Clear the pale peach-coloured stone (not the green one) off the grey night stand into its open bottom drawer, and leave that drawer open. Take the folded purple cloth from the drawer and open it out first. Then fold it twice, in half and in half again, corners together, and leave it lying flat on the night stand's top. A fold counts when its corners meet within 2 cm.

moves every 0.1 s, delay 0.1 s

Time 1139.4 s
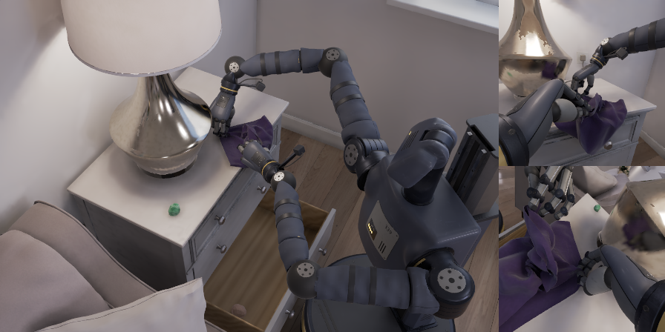C549 R482816559499600498453498412000t517548617i523559622m505557621r490540563l479540556e568757577 L509804531502561580580547463000t513458626i525453625m506448628r488426622l478458551e537788404

R500506500t500502501i500495500m500498501r500500497l500500498
Rt499498502i500497500m500499500r500501497l500501498
R500507501t499495503i500498501m501500501r500501497l500501498
Rt499494503i500500501l500501498
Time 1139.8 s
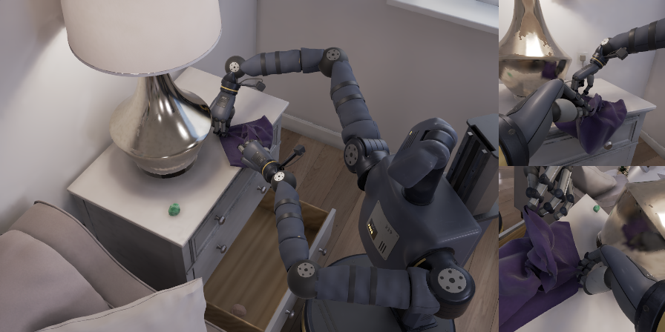C549 R482815559498600498453497412000t517546619i523558623m505556623r490540559l479540553e568757577 L510804531502561580580547463000t513458626i525453625m506448628r488426622l478458551e537788404

Rt499494502i500501501m500501501r500501499
Rt499495502m500501501
Ri501502501r500501502l501500502
Rt500495502m500502501r500500503l501499503
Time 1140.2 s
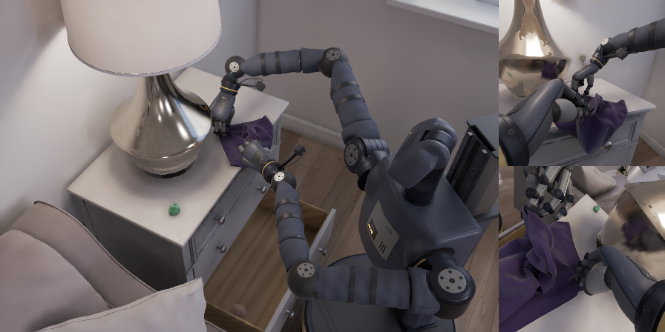C549 R482815559498600497453497412001t516541622i523557624m506557624r490542557l478541552e568757577 L510804531502560580580547463000t513458626i525453625m506448628r488426622l478458551e537788404

Rr500499504l501499503
Rt500501500i500499501m500498500l500499503
Rt501512495i499494498m500493497r500500501l500500501
R501507501t503523489i498488496m499488494r499501498l500501499
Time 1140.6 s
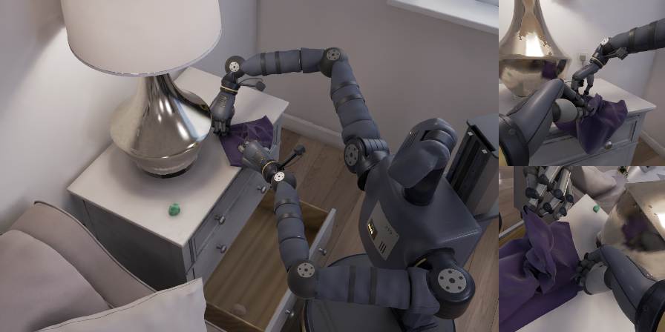C549 R482815559498600498453497412000t516541622i523557624m506556624r490541561l479540556e568757577 L510804531502560580580547463000t513458626i525453625m506448628r488426622l478458551e537788404

Rt503523488i498488495m499488494l500501498
Rr500500497l500501498
Rr500501497l500501498
R501507501t503523488i498487495l500501498
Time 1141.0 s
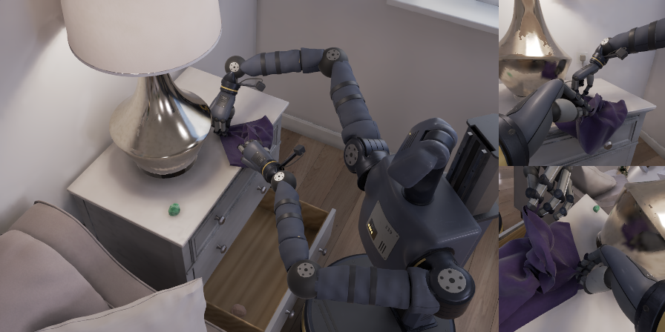C549 R482815559498600498453497412000t516544621i523555624m505552622r490541559l478541553e568757577 L510804531502561580580547463000t513458626i525453625m506448628r488426622l478458551e537788404

Rm500490495r500501498l500500498
hold
Rr500501499
R501507501i497487495m499489494
hold
